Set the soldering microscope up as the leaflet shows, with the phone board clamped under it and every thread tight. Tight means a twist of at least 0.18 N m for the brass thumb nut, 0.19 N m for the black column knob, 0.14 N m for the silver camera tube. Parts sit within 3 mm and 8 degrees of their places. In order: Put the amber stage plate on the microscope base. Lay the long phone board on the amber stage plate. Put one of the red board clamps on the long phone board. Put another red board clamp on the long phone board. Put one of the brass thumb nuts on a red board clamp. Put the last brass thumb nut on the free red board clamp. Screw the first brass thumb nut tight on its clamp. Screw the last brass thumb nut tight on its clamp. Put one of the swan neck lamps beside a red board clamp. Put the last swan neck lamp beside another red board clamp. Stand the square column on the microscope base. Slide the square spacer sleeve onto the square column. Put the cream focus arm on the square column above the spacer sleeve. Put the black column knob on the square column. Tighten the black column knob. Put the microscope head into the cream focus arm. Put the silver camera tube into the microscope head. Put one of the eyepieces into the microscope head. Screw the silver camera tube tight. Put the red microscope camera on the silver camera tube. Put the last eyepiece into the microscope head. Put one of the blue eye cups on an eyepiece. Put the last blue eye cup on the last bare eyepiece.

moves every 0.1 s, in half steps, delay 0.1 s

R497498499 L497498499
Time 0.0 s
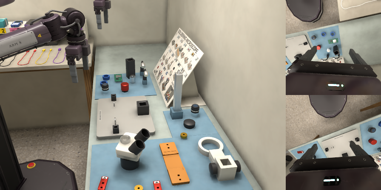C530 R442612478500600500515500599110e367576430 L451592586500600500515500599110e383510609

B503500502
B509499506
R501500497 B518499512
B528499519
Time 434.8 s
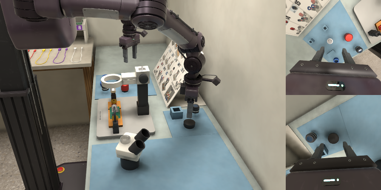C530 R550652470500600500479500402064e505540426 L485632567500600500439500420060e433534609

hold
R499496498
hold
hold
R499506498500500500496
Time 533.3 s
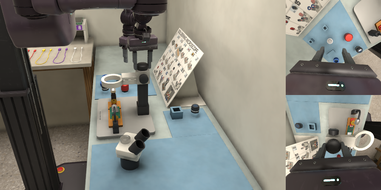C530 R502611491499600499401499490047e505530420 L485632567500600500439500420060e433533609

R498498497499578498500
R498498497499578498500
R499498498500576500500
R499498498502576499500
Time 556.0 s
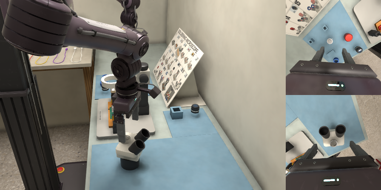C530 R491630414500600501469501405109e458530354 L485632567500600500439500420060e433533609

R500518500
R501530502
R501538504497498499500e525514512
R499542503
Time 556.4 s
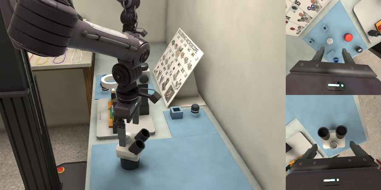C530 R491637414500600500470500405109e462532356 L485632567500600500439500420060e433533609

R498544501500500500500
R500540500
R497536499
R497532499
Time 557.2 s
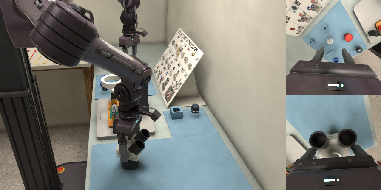C530 R492651415500600500470500405109e468537359 L485632567500600500439500420060e433532609

hold
hold
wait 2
R499498498
R499498496500500500465
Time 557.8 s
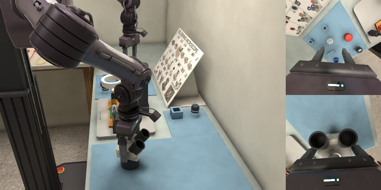C530 R491651414500600500470500405109e467537359 L485632567500600500439500420060e433533609

hold
hold
R497500499
hold
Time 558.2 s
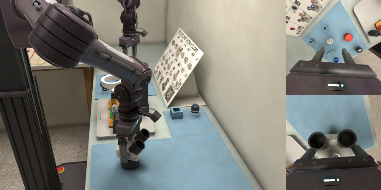C530 R492651414500600500470500405100e467537359 L485632567500600500439500420060e433533609

hold
hold
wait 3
R498496501
R498492501
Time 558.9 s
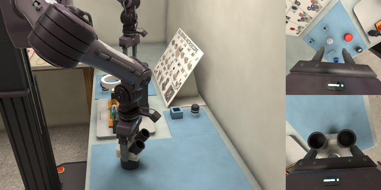C530 R491651414500600500470500405096e466537359 L485632567499600500439500420060e433533609

R498486501
R498478501
R498476501
R498472501
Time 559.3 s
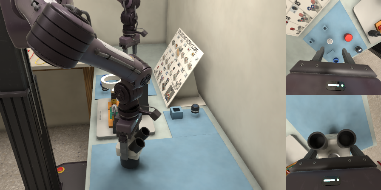C530 R491649414500600500470500405096e465537358 L486632567500600500439500420060e433533609

R498476501
R500482500
hold
hold
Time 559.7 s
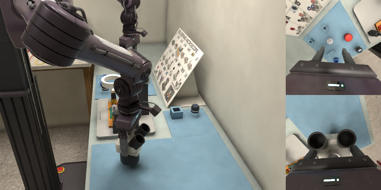C530 R492646414500600500470500405096e464536357 L486632567500600500439500420060e433533609

hold
hold
R498486504500494500500
R501476509500488500500
R506464516500482500500
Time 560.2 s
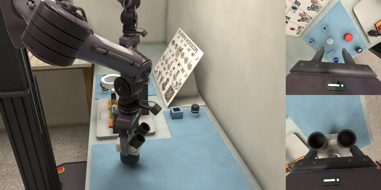C530 R492643415500600500476500403096e465535357 L486632567499600500439500420060e433533609

R509456521500476500500
R512450525499470498500
R514444529501466497500
R516442530502466499500
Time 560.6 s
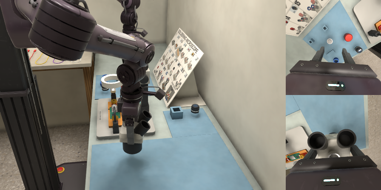C530 R495633421500600500500500400096e468533359 L486632567499600500439500420060e433533609

R514444529500466500500
R515446526500464500500
R515446526500464500500e527476518
R513446527500466500500 Le502504499
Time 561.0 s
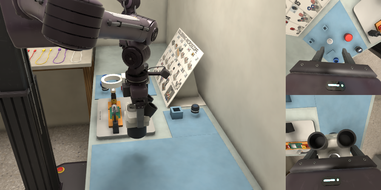C530 R498623426500600500524500403096e473529362 L486632567499600500439500420060e433532609

R513448530500466500500e529470522
R510450529500464500500e527464523
R507452529502464499500e524458525
R503460527500466500500e521460524
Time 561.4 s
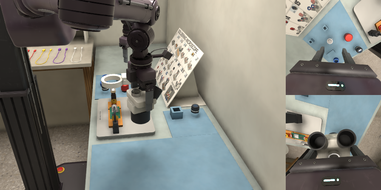C530 R501613433500600500550500413096e478521367 L486632567499600500439500420060e433533609

R501466526499466498500
R496472527499466498500e519470525
R492478527502466499500e518464527
R488484525500464500500
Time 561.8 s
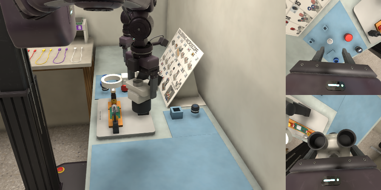C530 R501608439500600500573500432096e482514372 L486632567500600500439500420060e433533609

R488484525500464500500
R488482525500466500500
R488482525502466499500e512484521
R485484524502466499500
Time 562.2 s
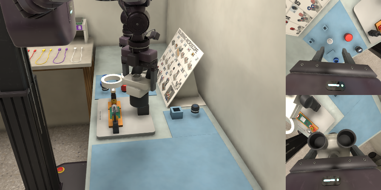C530 R498606445500600500589500455096e486511376 L486632567499600500439500420060e433533609

R487484523500466500500
R488482525500464500500
R488484525500464500500
R488486525500466500500
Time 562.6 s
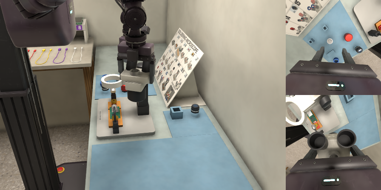C530 R496604450500600500597500478096e489509381 L486632567500600500439500420060e433533609

R487486523500466500500e512484528
R486484526500466500500
R487484528500466500500
R489484527502464499500
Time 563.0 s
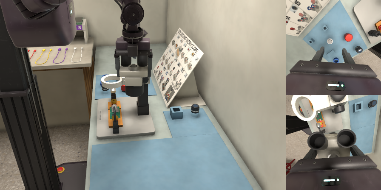C530 R494602456500600500600500504096e492506388 L485632567500600500439500420060e433533609

R488484525500464500500
R487486523500466500500
R488486525500466500500
R487486523500466500500e506486527
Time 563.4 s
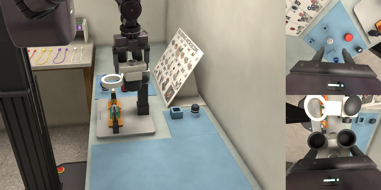C530 R491600462500600500595500532096e494504394 L486632567500600500439500420060e433533609

R484484523500466500500
R481486522500464500500
R483490521502464499500
R483492521502466499500
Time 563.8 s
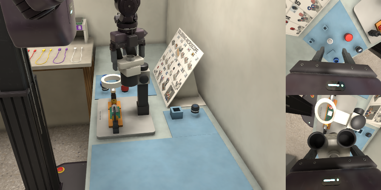C530 R488598468500600500582500557096e495502399 L485632567500600500439500420060e433534609

R480490521500466500500e503488527
R479490519500466500500
R479492519500466500500
R479492519500464500500
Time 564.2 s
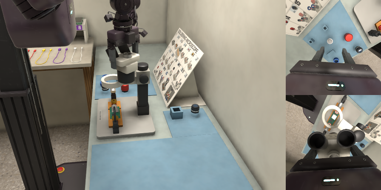C530 R484598472500600500565500576096e497500406 L485632567500600500439500420060e433534609

R479494519501464502500
R478494522501466502500
R478494522500466500500e502488535
R476494521500466500500
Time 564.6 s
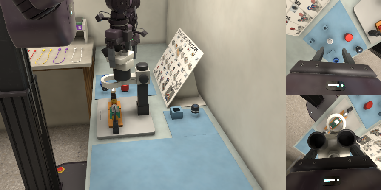C530 R480598478500600500541500591096e497498412 L486632567500600500439500420060e433534609

R475494519502466499500
R476494518502464499500
R477496516500464500500
R475498517500466500500
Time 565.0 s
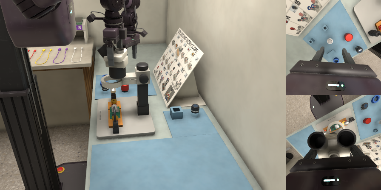C530 R475598482500600500514500599096e498497419 L485632567499600500439500420060e433534609

R476502518500468500500
R480502516500470500500
R482502512500476500500
R487500506500484500500
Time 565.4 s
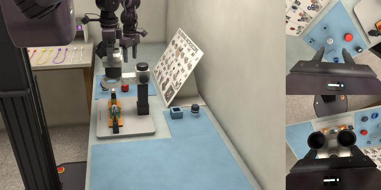C530 R471600486500600500492500600096e498497426 L485632567500600500439500420060e433534609

R492498503500490500500
hold
R496494498500498500500
hold
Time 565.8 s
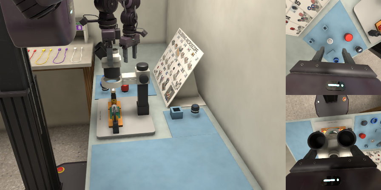C530 R470601487500600500487500599096e498497427 L485632567500600500439500420060e433534609

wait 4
R498494497
R497494495
hold
hold
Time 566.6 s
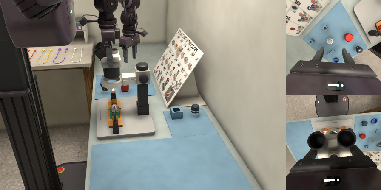C530 R470601487500600500487500599096e498497427 L485632567500600500439500420060e433534609

hold
R499494498502500499500
R498496497
R498498497
R499498498
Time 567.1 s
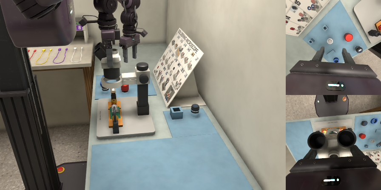C530 R470601486500600500487500599096e498497427 L485632567500600500439500420060e433534609

R497500499
R496500498
R498500497
R498498497
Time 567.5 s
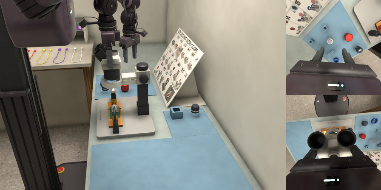C530 R470603487500600500487500599096e499498428 L485632567500600500439500420060e433534609

R499498498
R499498498
R499498498
R497498499
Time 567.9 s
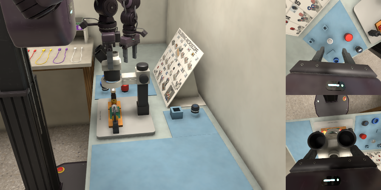C530 R470604487500600500487500599096e499499428 L485632567500600500439500420060e433534609

R496498498
R498498497
R498498497
R498498497
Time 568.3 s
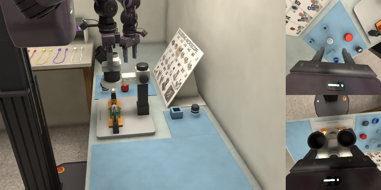C530 R470605487500600500487500599096e499499428 L485632567500600500439500420060e433534609

R499500498
R499502498
R499504498
R499504498
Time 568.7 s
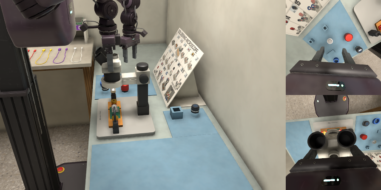C530 R470607487500600500487500599096e499501429 L485632567500600500439500420060e433534609

R498504497
R498504497
R498504497
R498504497
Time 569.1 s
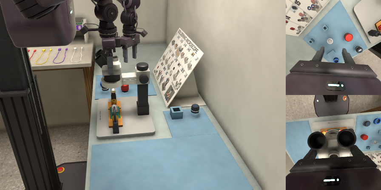C530 R470609487500600500487500599096e500502430 L485632567500600500439500420060e433534609

R498504497e498500508
R498504497
R498504497
R499504498
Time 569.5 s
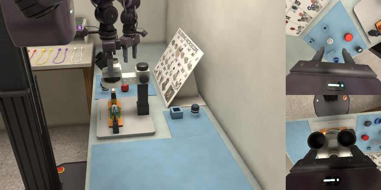C530 R470611486500600500487500599096e500503431 L485632567500600500439500420060e433533609

R499502498
R499500498
R499500498
R498502497
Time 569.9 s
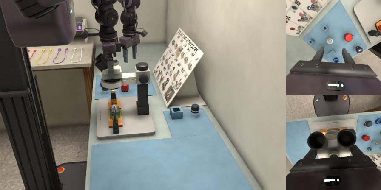C530 R470613487500600500487500599096e501504432 L485632567500600500439500420060e433533609

R498502497
R499500498
R499500498
R499500498
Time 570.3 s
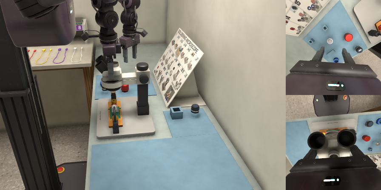C530 R470615487500600500487500599096e501505433 L485632567500600500439500420060e433533609

R499500498
hold
R498496497
R496498498
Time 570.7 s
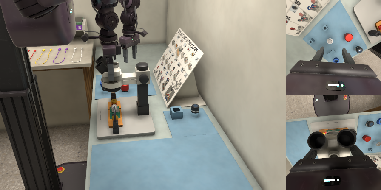C530 R470616487500600500487500599096e501506433 L485632567500600500439500420060e433533609

R496500498
R499502498500500500500
R499504498
R499494498500500500500
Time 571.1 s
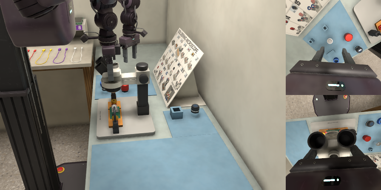C530 R469616487501600500487500599096e501506434 L485632567500600500439500420060e433533609

hold
hold
hold
hold
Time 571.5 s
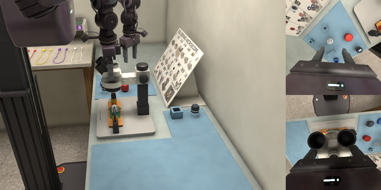C530 R470616487501600500487500599096e501506434 L485632567500600500439500420060e433533609

hold
R498496497500500500500
R498502497500500500514
hold
hold
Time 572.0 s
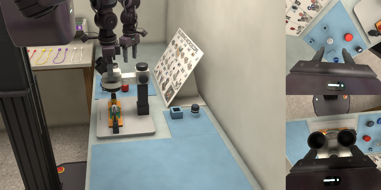C530 R469616487501600500487500599099e501506434 L485632567500600500439500420060e433533609

hold
hold
hold
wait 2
R499488498 L499500498500500500488
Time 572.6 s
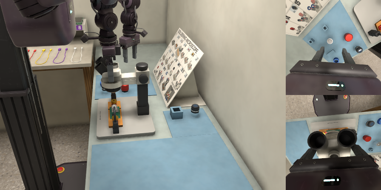C530 R469616487501600500487500599110e501506434 L485632567500600500439500420060e433533609

R499474498 L499502498
R499458498 L499504498
R499446498 L500506500
R499434498 L498508501
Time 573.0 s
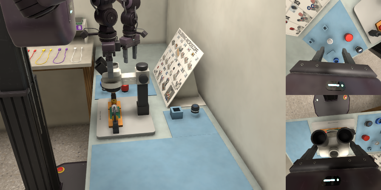C530 R470607487501600500487500599110e500501430 L486634567499600500439500420052e434534609

R502430496500500500470 L498510501
R507440493500506500500 L498510501
R515456490500514500500 L501510502
R524478489501524502500 L501510502
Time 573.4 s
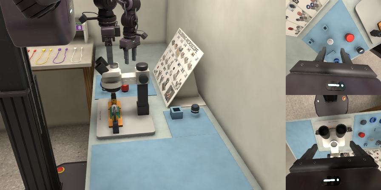C530 R472594486501600500492500600110e497494423 L486636568499600500439500420048e434534609

R532494486500532500500 L499510503
R533500485498536501500 L499510503
R532502486500536500500 L501512502
R533500485500534500500 L500512500
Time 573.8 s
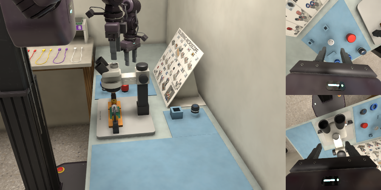C530 R479594483500600500518500598080e497496417 L486639569499600500440500420048e435535608

R535500484500534500500 L498510501
R535500484500534500500 L500508500
R535500484500534500500 L501510502
R534500482500534500500 L499512503
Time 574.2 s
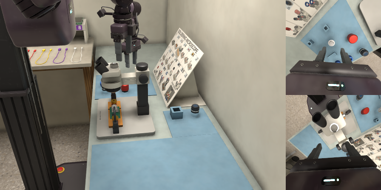C530 R487594480500600500544500590080e497498412 L487642570499600500439500420048e435536608

R534502482502534499500e498502482 L499512503
R533502485501536497500 L500510500
R533502485499536498500 L500510500
R533502485500534500500 L498510501
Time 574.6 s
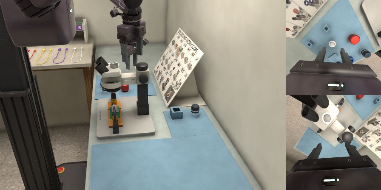C530 R494595477500600500564500577080e497498408 L487644570499600500439500420048e436537608

R533502485500534500500 L498508501499500498500
R532502486500534500500 L500508500
R532500486500534500500 L498508501500500500503
R533500485500534500500 L500508500
